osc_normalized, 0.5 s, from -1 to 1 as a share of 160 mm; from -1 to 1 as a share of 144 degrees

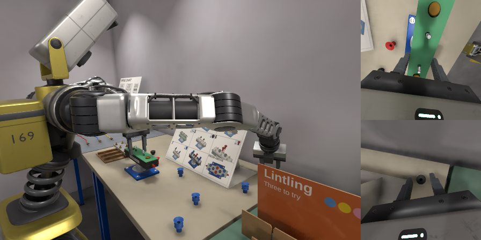R 650 -392 44, 49 13 -86, 26 -97 0, 44. L 348 83 97, 0 0 -100, -99 16 0, 55. Base. Camera -137 -681 405, 70 69 -20, 70 -71 -5

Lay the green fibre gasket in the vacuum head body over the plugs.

[0.000, 0.000, 0.000, 0.000, 0.000, 0.000, 0.20, 0.000, 0.000, -0.005, -0.001, -0.001, 0.000, -0.27, 0.000, 0.000, 0.000]
